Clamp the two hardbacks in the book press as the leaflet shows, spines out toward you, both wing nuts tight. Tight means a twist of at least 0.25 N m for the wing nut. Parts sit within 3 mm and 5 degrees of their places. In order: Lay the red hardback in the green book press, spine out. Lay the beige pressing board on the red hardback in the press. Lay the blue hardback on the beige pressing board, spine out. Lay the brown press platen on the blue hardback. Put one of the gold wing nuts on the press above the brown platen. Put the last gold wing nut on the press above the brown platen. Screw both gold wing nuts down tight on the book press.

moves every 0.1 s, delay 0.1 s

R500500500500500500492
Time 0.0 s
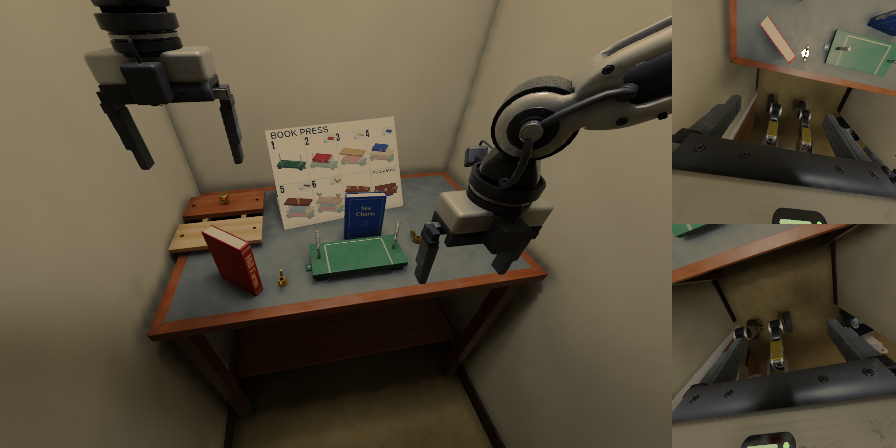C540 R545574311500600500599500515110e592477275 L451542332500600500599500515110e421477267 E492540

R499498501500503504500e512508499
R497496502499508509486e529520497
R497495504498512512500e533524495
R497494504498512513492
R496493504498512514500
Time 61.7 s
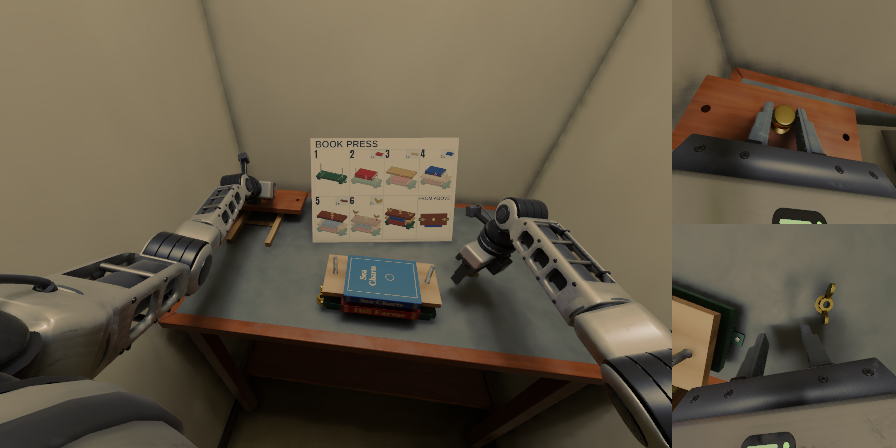C540 R576624351491598517589500546045e577566269 L441616432508557582600500490029e439574315 E526540

hold
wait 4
L501498500
hold
L500498500
hold
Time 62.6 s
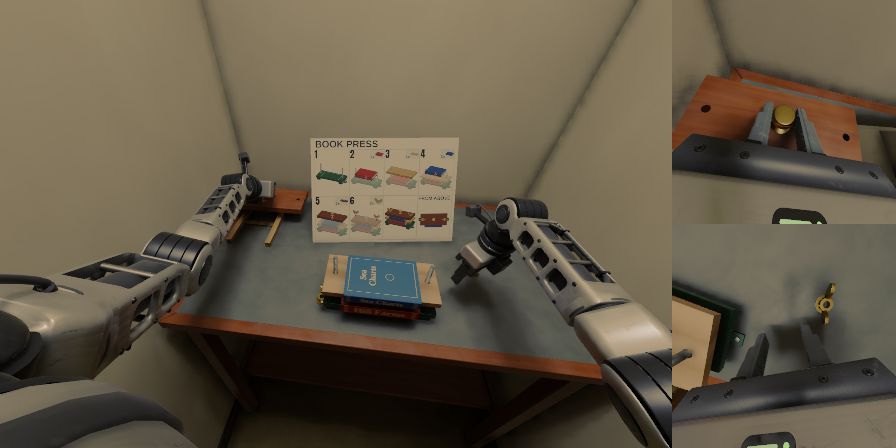C540 R576624351491598517589500546045e577566269 L442615432508557582600500490029e439575315 E526540

hold
L501492487499500500500
L502486474497500501500
L501484467496501502500
L502482462495501503500
L503480457495501503500
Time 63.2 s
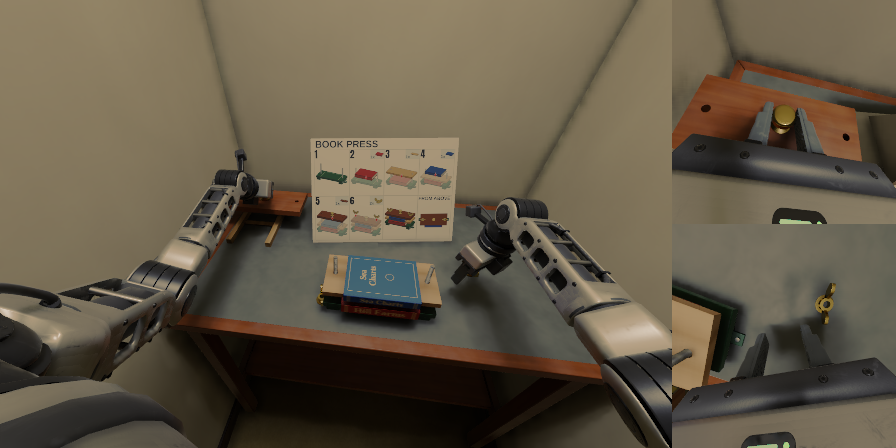C540 R576624351491598517589500546045e577566269 L443610421507562578599502490029e434582308 E526540

L504478454495501503500
L506479455495501503500
L513481459496500502500
L521483462497500501500
L530485466499500500500
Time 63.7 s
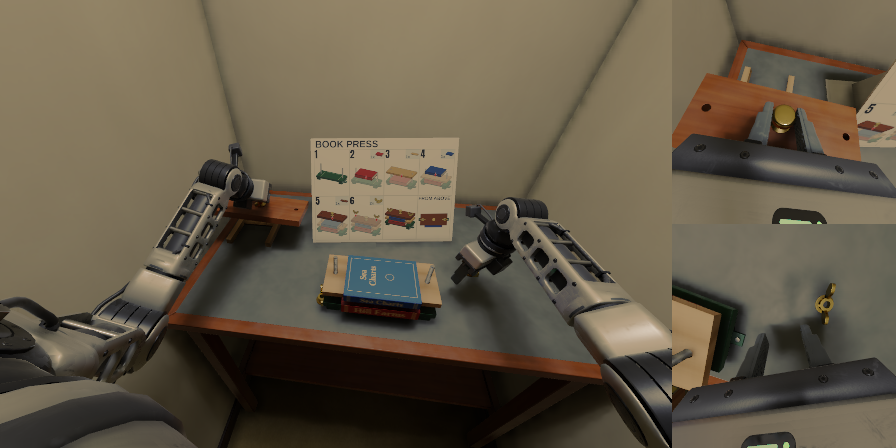C540 R576624351491598517589500546045e577566269 L448599397505569573599505488029e425589295 E526540

L537488469501499500500
L541492471502499499500
L543494472502500499500
L543495472502500499500
L543496472503500498500
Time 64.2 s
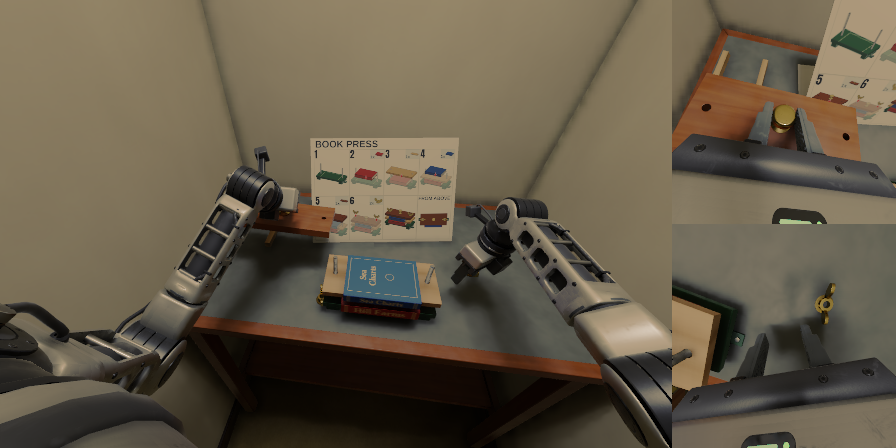C540 R576624351491598517589500546045e577566269 L469594381504567574599505490029e432595290 E526540

L542496473503501498500
L542496473502501499500
L543495473502500499500
L543495473503500498500
L542495473503500498500
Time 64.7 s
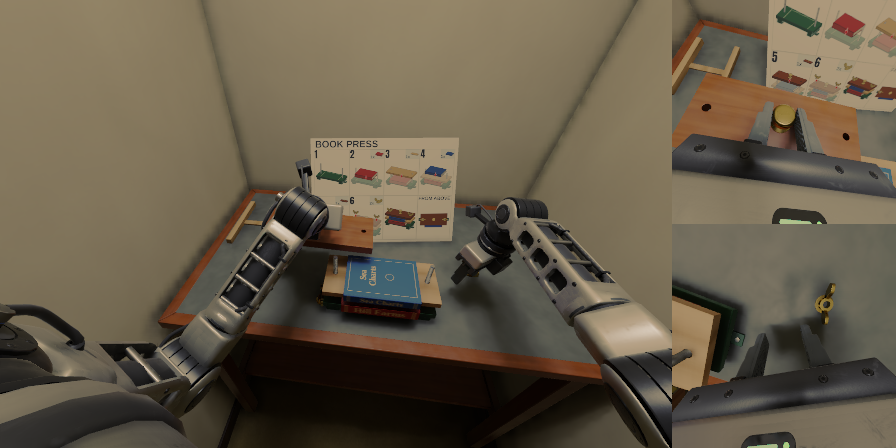C540 R576624351491598517589500546045e577566269 L493592366506563577599503490029e445600286 E526540

L542496472503500499500
L543496472503501499500
L542496473503501498500
L538497475502500498500
L533498479502500499500
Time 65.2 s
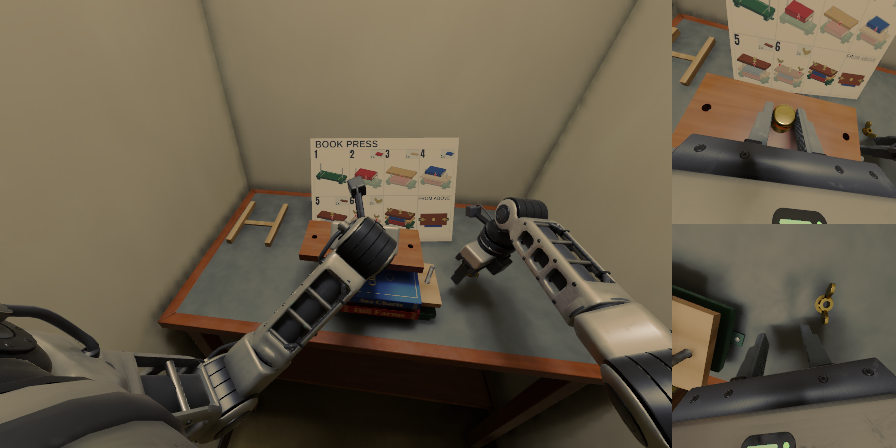C540 R576624351491598517589500546045e577566269 L516590352507559581600501490029e460602281 E526540

L524501485
L514504491501501499500
L506504496
L502502498
hold
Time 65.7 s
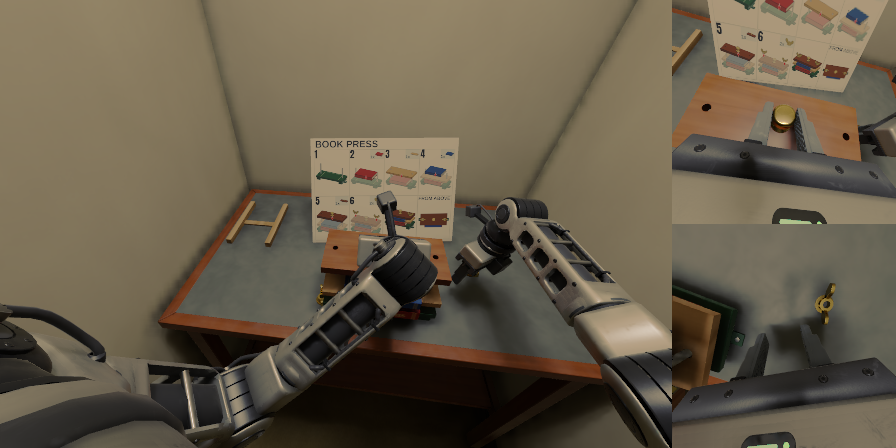C540 R576624351491598517589500546045e577566269 L525592346508557582599500490029e467602277 E526540

hold
L500499499
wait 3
L500501500498499501500
L499504500496499501500
L500506500
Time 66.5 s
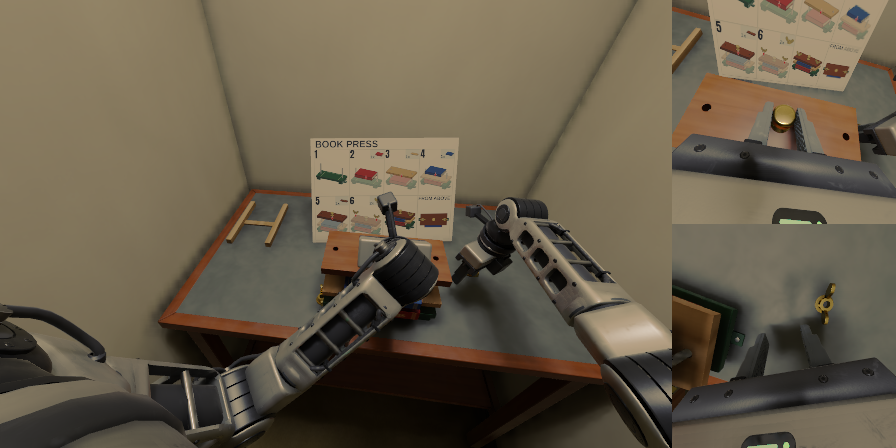C540 R576624351491598517589500546045e577566269 L525592346507558581600500490029e468602277 E526540

L500506500
L500504500
L500502499
hold
hold
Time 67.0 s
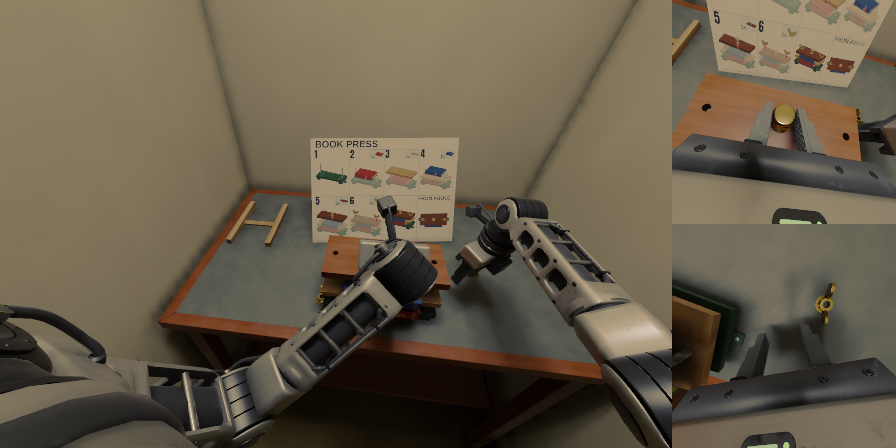C540 R576624351491598517589500546045e577566269 L525595346507560580600500491029e468602276 E526540

hold
L500507500e495501501
L500514500
L499513500
L499506499
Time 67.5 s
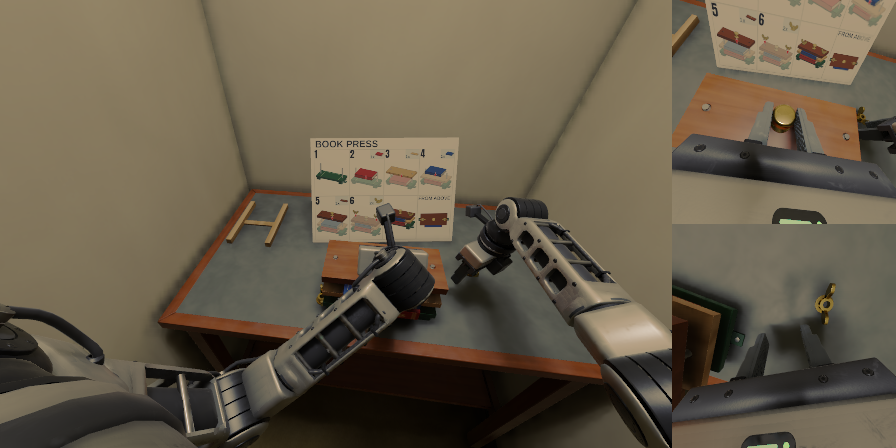C540 R576624351491598517589500546045e577566269 L525599346507560579600500491029e466603276 E526540

L500502499
hold
L500500500
hold
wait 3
R506498505505504502500 L500500500500500501523
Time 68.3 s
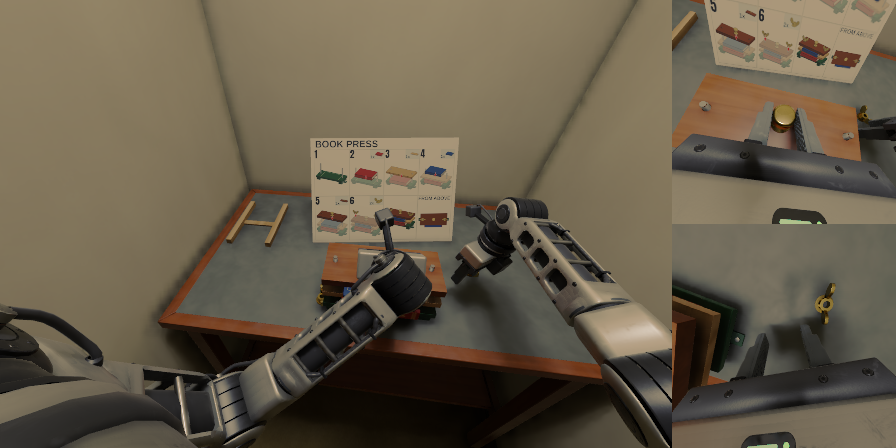C540 R576624351491598517589500546045e577566269 L525601346507560579600500491029e465603275 E526540

R513496511509508503500
R516497512511510503500
R515499513512510503500
R515501513512511503500
R514501514511511504500 L500498499
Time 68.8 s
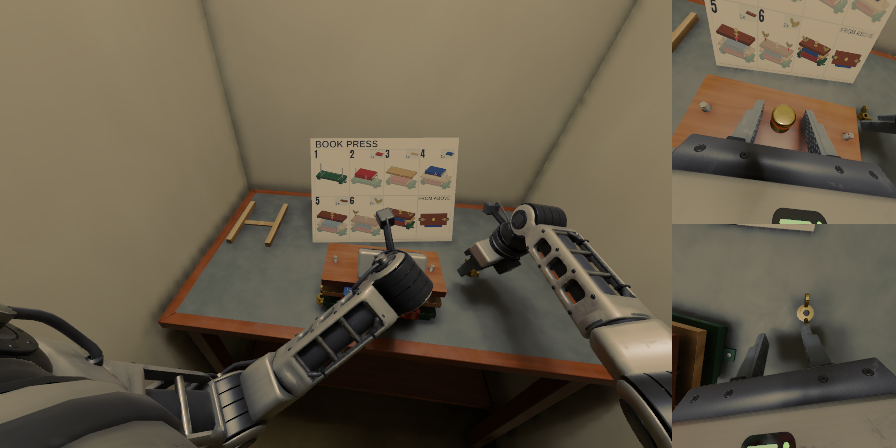C540 R582623356490594533594498533045e581570266 L525601346507560580600501491052e465603275 E526540

R512502514510510504500 L499488493
R511502514509509503500 L499477488500500500504
R507502510506506502500 L497476488499503501500
R503500505503503501500 L496481490497506503508
R501500502 L493489493494510505500
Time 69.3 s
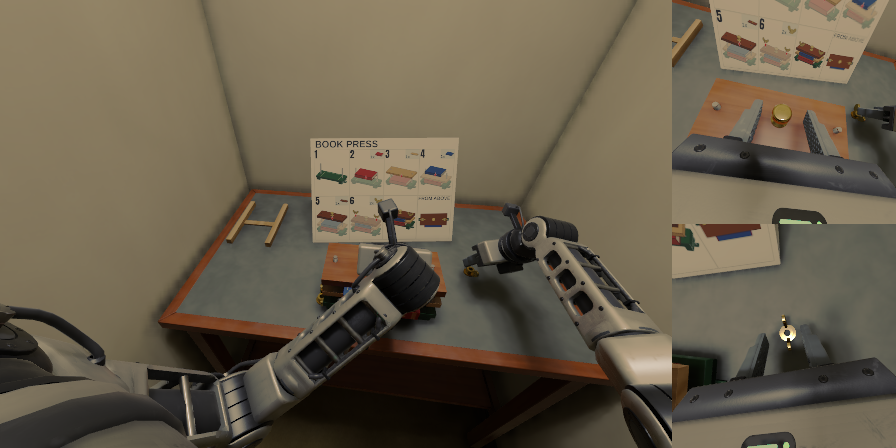C540 R589624363492586550599500516045e581572264 L525593342508561579599502489056e467603275 E526540

L492495495493514506508
L491498495493515506500
L489499496493515507508
L487501496493516506500e486498511
L483504497493516505500
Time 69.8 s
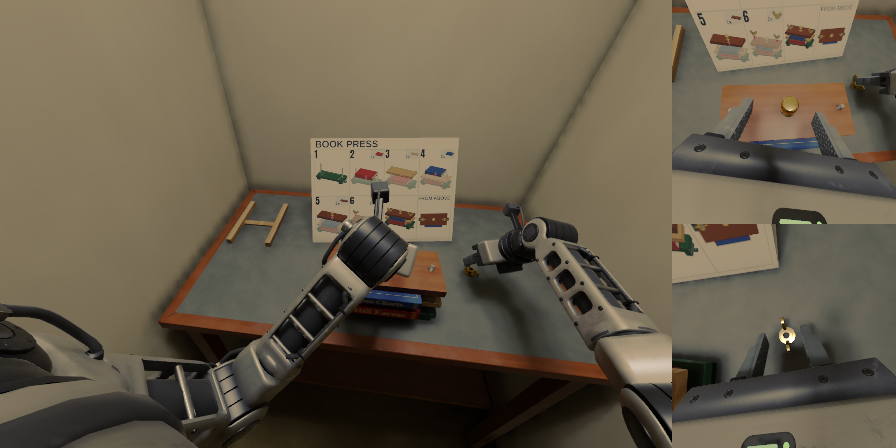C540 R589624363492586551599500515045e581572264 L520590339519571567593509464080e464602279 E526540

L478507498494516505500
L475510499495517504500
L472514499495517503500
L471516500495517502500
L473518500496518501500
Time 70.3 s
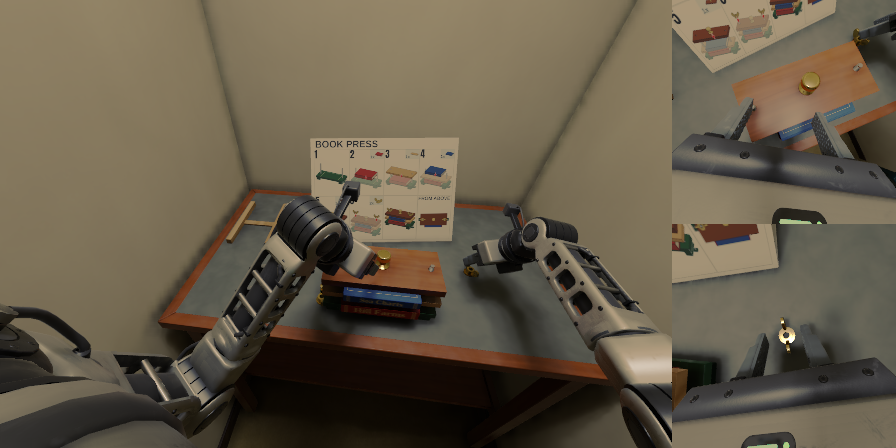C540 R589624363492586551599500515045e581572264 L508594337532580551575511435080e449602281 E526540

L476520501496518501500
L480521502496517501500
L485522502497517501500
L488524501497518501500
L490524502497518501500
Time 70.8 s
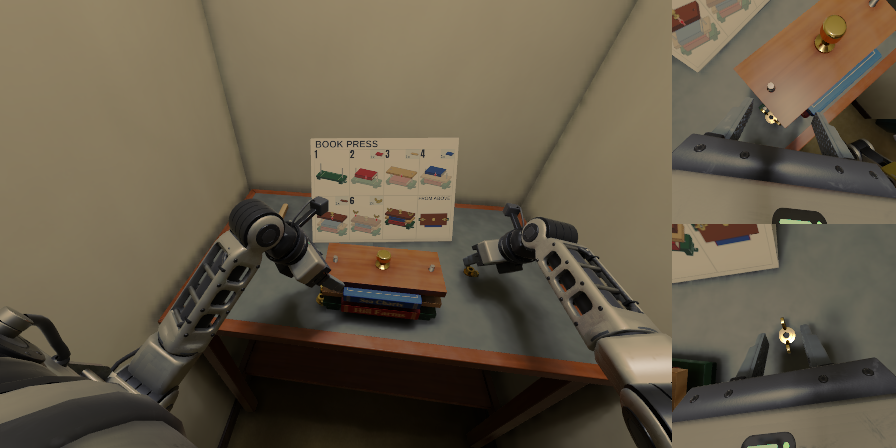C540 R589624363492586551599500515045e581572264 L496605338544584532549507413080e431601277 E526540

L490524502497518501500
L491524502497518501500
L491523502497516501500
L492520502497514501500e496496506
L494513501498510501500e499498504
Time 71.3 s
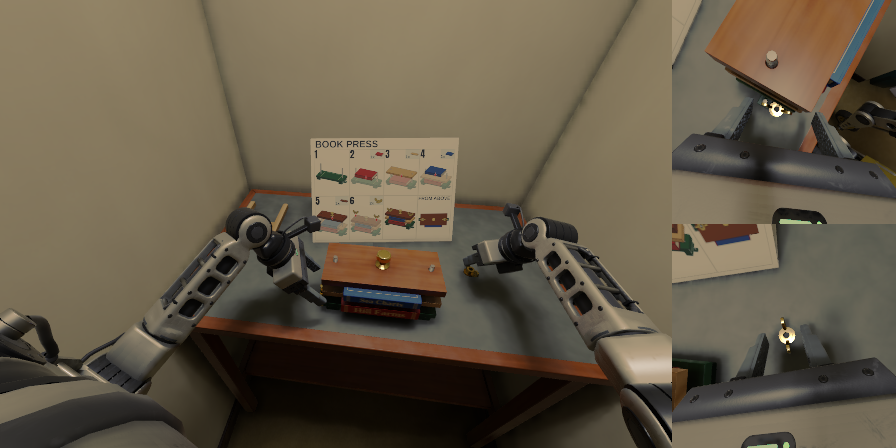C540 R589624363492586551599500515045e581572264 L490619339550586510517502401080e423597278 E526540

L497506500499505501500
L499502500
hold
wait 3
L500501500
hold
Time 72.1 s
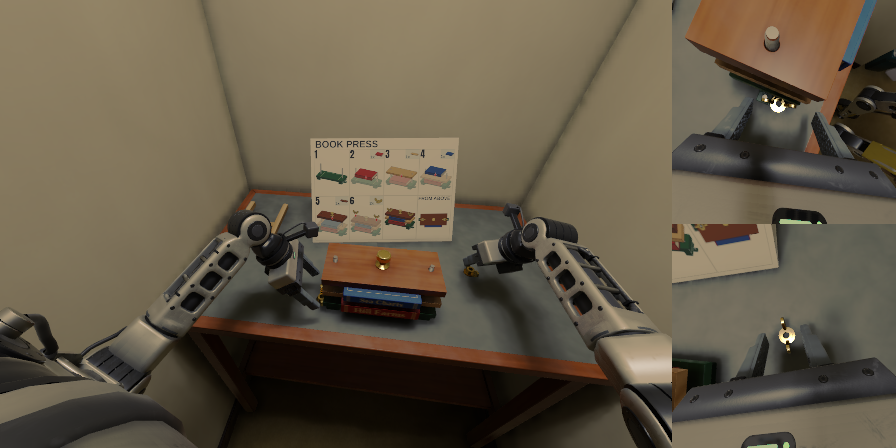C540 R589624363492586551599500515045e581572264 L489623339550587503508500400080e423597280 E526540

hold
L500500499
hold
L500500500
R500506501 L501504500500501500500
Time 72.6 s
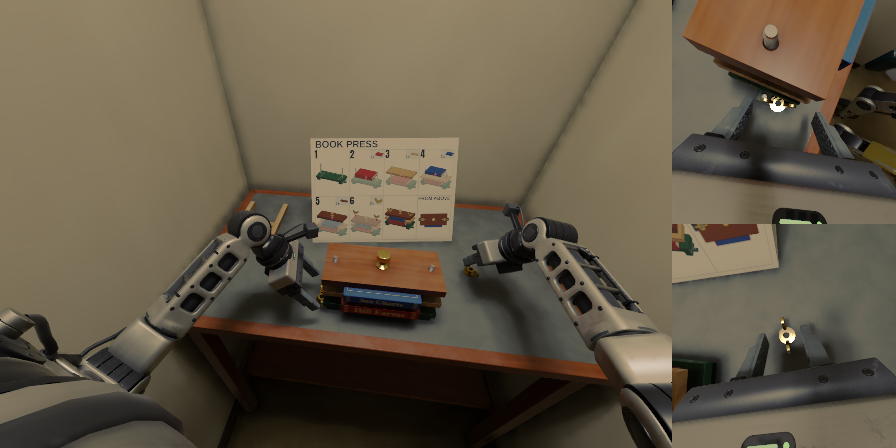C540 R589624363492586551599500515045e581572264 L489623339550587503508500400080e423597280 E526540

R499518503500499500500 L504512500
R499523504 L506517500
R499519504500499500500 L505517500500501500500
R500511502500499500460 L504514500
R500505500500500500460 L503510500
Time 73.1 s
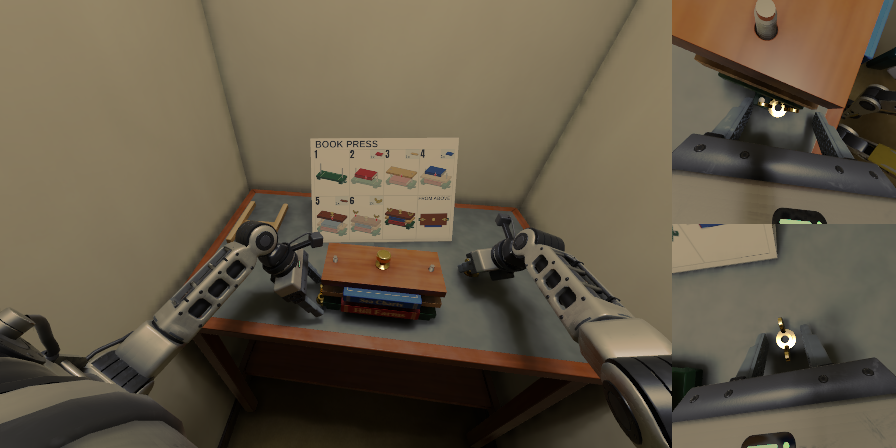C540 R589632365491586551599500517042e577568269 L491630339550587502506499400080e424598279 E526540

R500501500500500500473 L502505500
hold
L500501500
L500500500500500500460
L500500500500500500460
